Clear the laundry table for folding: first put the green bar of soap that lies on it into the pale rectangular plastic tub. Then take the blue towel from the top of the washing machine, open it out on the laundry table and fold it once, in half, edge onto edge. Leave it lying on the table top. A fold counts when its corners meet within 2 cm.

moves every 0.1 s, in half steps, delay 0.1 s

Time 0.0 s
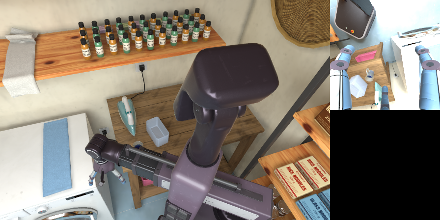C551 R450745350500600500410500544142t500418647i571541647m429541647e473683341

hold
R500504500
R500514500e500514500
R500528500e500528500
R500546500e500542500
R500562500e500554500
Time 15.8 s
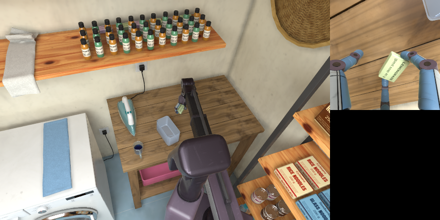C551 R549798494501600500415501553088t500437647i544522647m463522647e552738469

R500422500e503436501
R500422500e503436501
R502426499e503436501
R502434499e503436501
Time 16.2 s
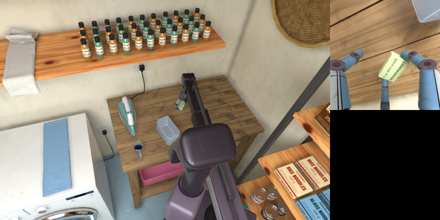C551 R549788494501600500415501553088t500437647i544522647m463522647e552728469

R502450499e503450501
R500470500
hold
hold
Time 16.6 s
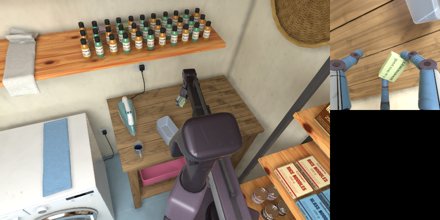C551 R549781494501600500415501553088t500437647i544522647m463522647e552720469

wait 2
R491500489500492500500
R479500478500484500500
R463500459500470500500
R452500445500460500500
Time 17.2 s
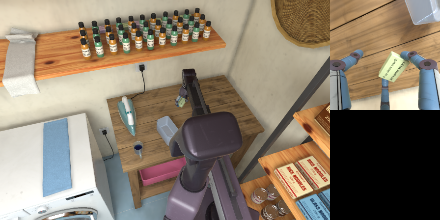C551 R548781493501600500413501550088t500437647i544522647m463522647e550719467

R441500435500454500500
R438500430498450501500
R436500429498448501500
R435500428498448501500
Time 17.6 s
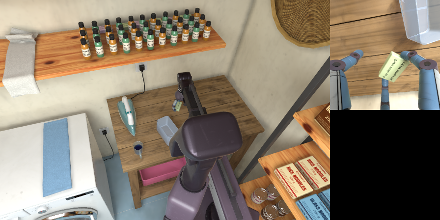C551 R540781485501600500405501531088t500437647i544522647m463522647e545719460

R435500428500448500500
R435500428501448502500
R436500426501448502500
R436500426499448503500
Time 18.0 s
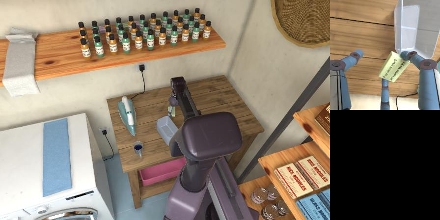C551 R531781474501600500400501505088t500437647i544522647m463522647e537719449

R436500426498448501500
R435500428498448501500
R436500429500448500500
R438500430500450500500
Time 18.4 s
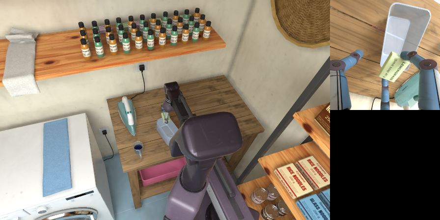C551 R521781463500600500403500477088t500437647i544522647m463522647e529719439

R446500439500456500500
R458500451498464501500
R471500468498476501500
hold
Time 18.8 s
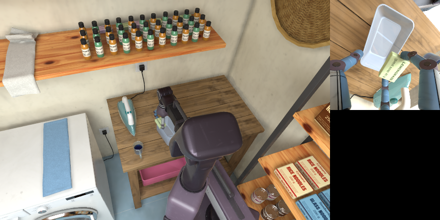C551 R512781453500600500411500455088t500437647i544522647m463522647e522719430

R493500493
hold
hold
hold
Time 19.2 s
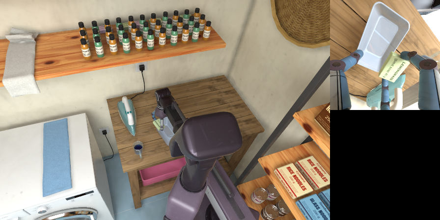C551 R510781451500600500414500450088t500437647i544522647m463522647e521719428

R530500503
R562500506
R591500510502500499500
R598500510
R575500508502498499500
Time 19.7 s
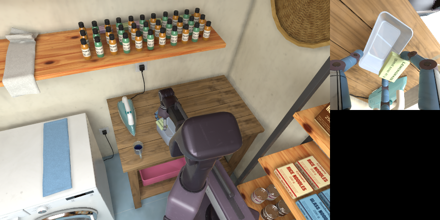C551 R517781452500600500414500450088t500437647i544522647m463522647e526719428

hold
hold
hold
hold
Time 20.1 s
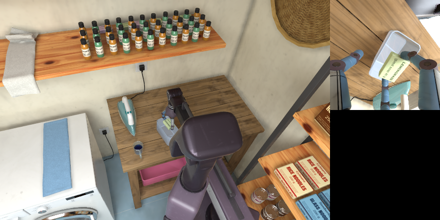C551 R526781453500600500414500449088t500437647i544522647m463522647e534719429

hold
R500504500
R500514500e500514500
R500530500e500530500
R500550500e500544500
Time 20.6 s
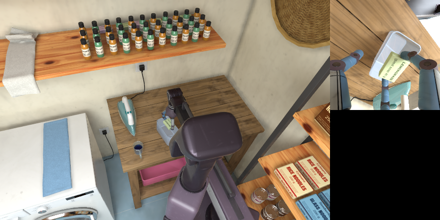C551 R526781453500600500414500449088t500437647i544522647m463522647e534720429

R500568500e500556500
R500576500e500562500
R500576500e500564500
R500576500e500564500
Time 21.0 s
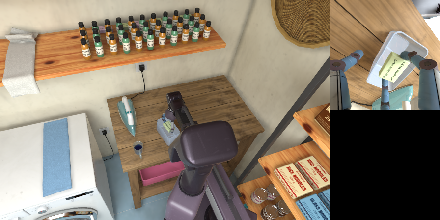C551 R526789453500600500414500449088t500437647i544522647m463522647e534727429

R500578500e500564500
R500576500e500564500
R500576500e500564500
R500570500e502564499
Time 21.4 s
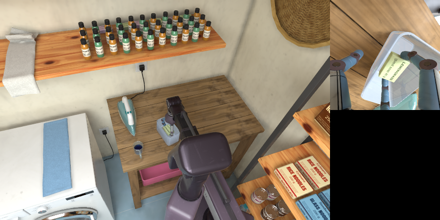C551 R526800453500600500414500449088t500437647i544522647m463522647e534740429

R500558500e502558499
hold
hold
hold
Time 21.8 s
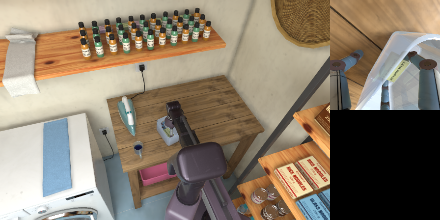C551 R526808453500600500414500449088t500437647i544522647m463522647e534746429

hold
hold
Ri509505500m492505501
hold
Rm491505500
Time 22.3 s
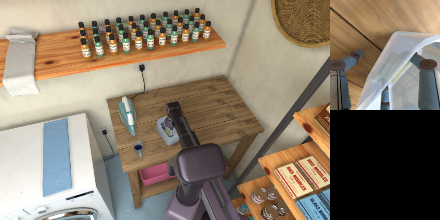C551 R526809453500600500414500449089t500437647i546523647m462523647e534747429

Ri504504499m492504499
Ri500502500m493503499
Ri498502500
hold
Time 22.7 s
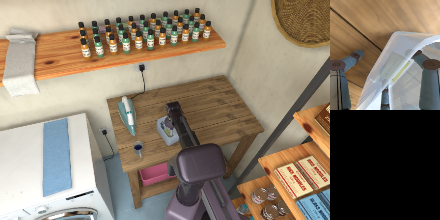C551 R526809453500600500414500449103t500437647i553528647m452528647e534747429

Ri498500500m499500500
hold
Ri499500500
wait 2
R500498500
R500486500e502486499
R500470500e502470499
R500450500e502454499
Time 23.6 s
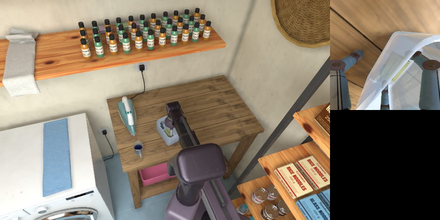C551 R526808453500600500414500449103t500438647i551529647m450529647e534747429

R502432499e502442499
R500424500e502438499
R500424500e502436499
R500420500e500436500
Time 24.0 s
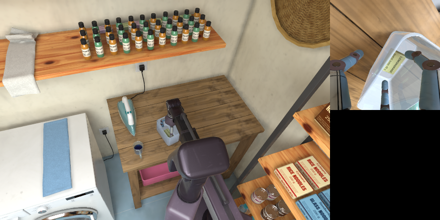C551 R526801453500600500414500449103t500438647i551529647m450529647e534739429

R500422500e500436500
R500422500e502436499
R500422500e502436499
R500428500e502436499
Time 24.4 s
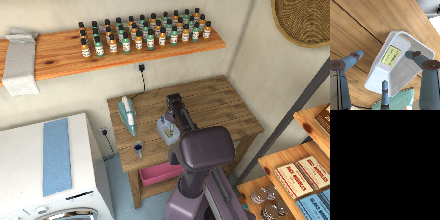C551 R526791453500600500414500449103t500438647i551529647m450529647e534729429

R500442500e502442499
hold
hold
hold
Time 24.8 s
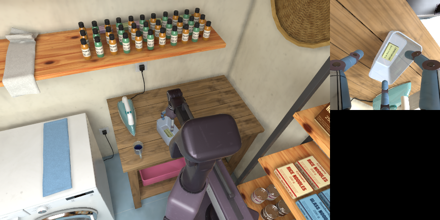C551 R526782453500600500414500449103t500438647i551529647m450529647e534720429

hold
R499500498500502500500t500501500
R487500487500508500500t500508500i495497500m505497500
R473500472500518500500t500514500i490494500m510495500
R452500452500530500500i490494500m510494500
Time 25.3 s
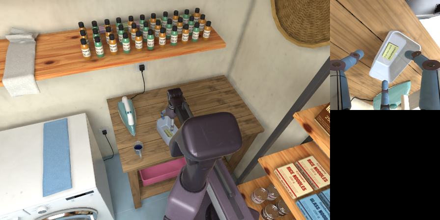C551 R526781452500600500414500450101t500439647i550529647m450528647e534720428

R436500434500540500500t500508500i490494500m510494500
R422500423500548500500t500504500i490494500m510494500
R417500417500552500500t500504500i489494500m511494500
R416500416501554502500t500509500i489494500m511494500
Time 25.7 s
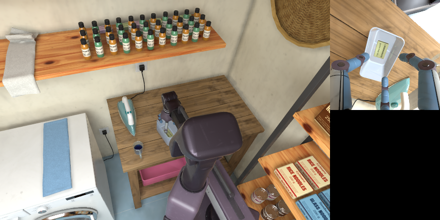C551 R516781443501600500405501469071t500453647i536520647m464521647e525720418

R414500414499554503500t500512500i495498500m505497500
R413500415499554503500t500512500i495497500m505497500
R413500415498554501500t500504499i494497498m506497498
R411500416498554501500t500513495i480488492m520488492
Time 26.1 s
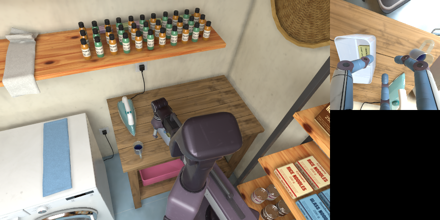C551 R505781431500600501400500493052t500464647i529517647m472516647e517720409

R411500416498554501500t500504500i499500500m501500500
R409500417498554501500t500511498i491495497m510494497
R407500416500554500500t500498503i509505504m490506504
R405500418500554500500t500497501m493504502
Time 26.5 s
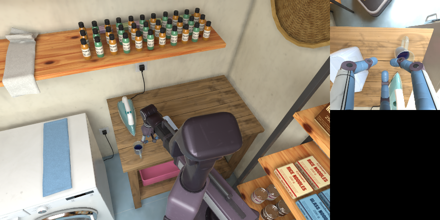C551 R492781419500600500402500521032t500473645i519511644m481511645e506720398

R403500419500554500500
R402500420499554503500i504502501
R398500422499554503500
R395500421499554503500
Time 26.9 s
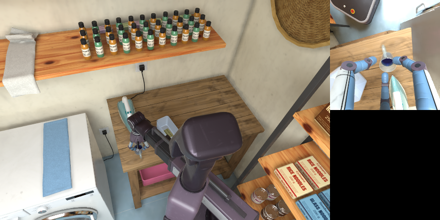C551 R477781406501600500412500547043t500470646i525514647m475515646e494720388

R394500422498554501500
R392500423498554501500
R390500424498554501500
R389500425500554500500
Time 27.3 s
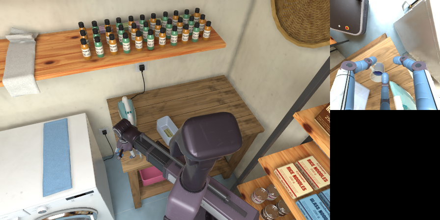C551 R461781395500600500429500570044t500470646i526515647m474515646e481720379

R387500426500556500500
R386500429500556500500
R388500432498554501500
R388500435499554503500
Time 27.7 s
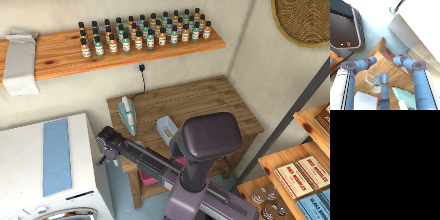C551 R444781383501600500451500587044t500470646i526515647m474515646e466720370

R387500438499554503500
R386500441501554502500
R387500445500554500500
R388500451500554500500
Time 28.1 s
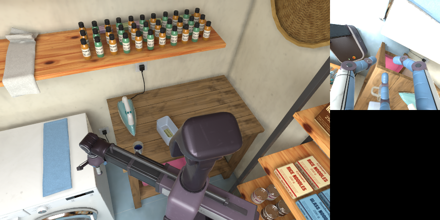C551 R425781373500600501481499598044t500470646i526515647m474515646e446720361

R388500456498554501500
R388500458498554501500
R387500461498554501500
R386500464500554500500
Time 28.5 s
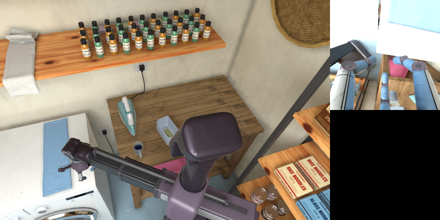C551 R411781367500600500506500600044t500470646i526515647m474515646e434720357

R387500468501554502500
R388500470501554502500
R389500472501554502500
R389500472498554501500
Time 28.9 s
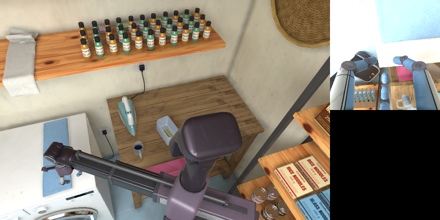C551 R394781361500600500533500594044t500470646i526515647m474515646e418720354

R390500474498552501500
R404500477498546501500
R423500482500538500500
R450500488
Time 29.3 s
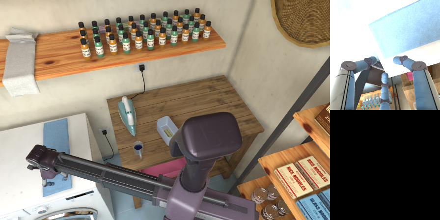C551 R376781357500600500560500580044t500470646i526515647m474515646e399720350

hold
hold
hold
hold
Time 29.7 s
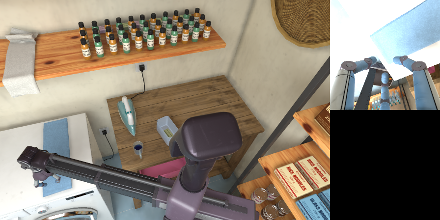C551 R371781356500600500566500575044t500470646i526515647m474515646e395720349

hold
R500508500e502508499
R500522500e502522499
R500542500e502540499
R500560500e502554499
R500576500e502562499
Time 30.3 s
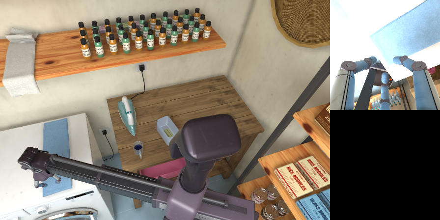C551 R371783356500600500566500575044t500470646i526515647m474515646e395722349

R500576500e502564499
R500576500e502564499
R500578500e502564499
R500578500e502564499
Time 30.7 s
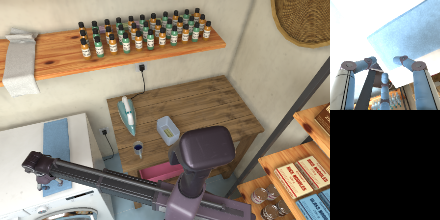C551 R371793356500600500566500575044t500470646i526515647m474515646e395732349

R500576500e503564501
R500568500e503564501
R502552499e503552501
hold
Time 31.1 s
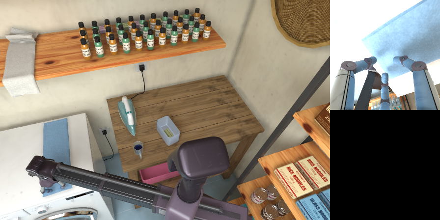C551 R371803356500600500566500575044t500470646i526515647m474515646e395742349

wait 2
R500500500
hold
Ri500501500
hold
Rt500504500i495498500m504498500
hold
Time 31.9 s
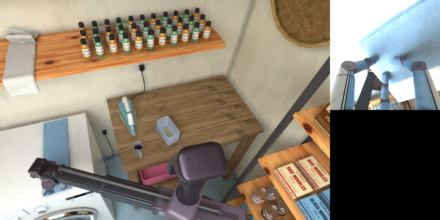C551 R371807356500600500566500575044t500470646i526515647m474515646e395746349

Rt500504500
Rt500504500i495497499m504498500
Rt500504500m504498500
Rt500504500i495497500m504498500
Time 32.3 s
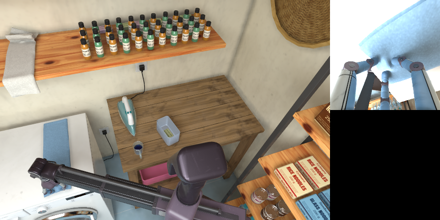C551 R371807356500600500566500575032t500476646i521512646m479512646e395746349

Rt500504500m504498500
Rt500504500i496497500m504498500
Rt500504500i495497499m504498500
Rt500504500m504497500
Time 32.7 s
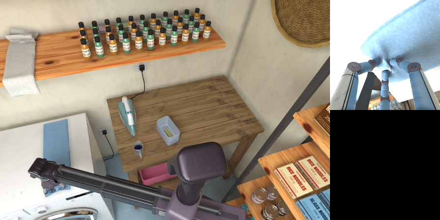C551 R371807356500600500566500575023t500480646i517510647m483510646e395746349

Rt500504500i495497500m504497500
Rt500504500m504497500
Rt500504500i495497500m504497500
Rt500505500i494497499m505497500
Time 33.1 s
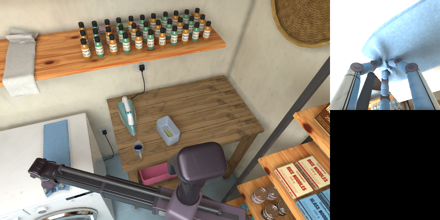C551 R371807356500600500566500575017t500484647i515509647m486508647e395746349

Rt500505500i494497499m505497499
R500498500t500505500i494496499m506496499
R500494500t500501500i496498499m502498499
R500486500t500514493i482489489m519489489e503484501
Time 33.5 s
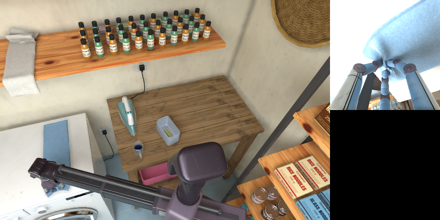C551 R371807356500600500566500575013t500486648i513507648m487508648e395746349

R500474500t500527483i467481473m533480473e503474501
R500462500t500535474i460477460m541476459e500464500
R500452500e500452500
R500442500t500533476i462479462m539477461e500446500
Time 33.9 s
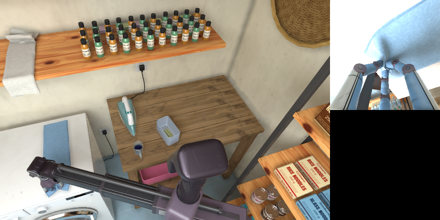C551 R371802356500600500566500575006t500489646i509505646m490506647e395741349

R500432500e500440500
R500424500e502436499
R500422500e502436499
R500422500e502436499
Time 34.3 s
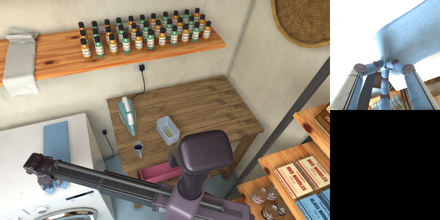C551 R371794356500600500566500575006t500489646i509505646m490506647e395734349

R500420500e503436501
R502422499e503436501
R502420499e503436501
R500420500e503436501
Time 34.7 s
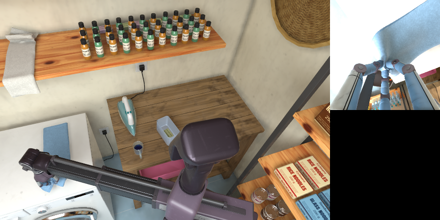C551 R371783356500600500566500575006t500489646i509505646m490506647e395721349

R500420500e500436500
R500420500e500436500
R500420500e503436501
R500422500e503436501
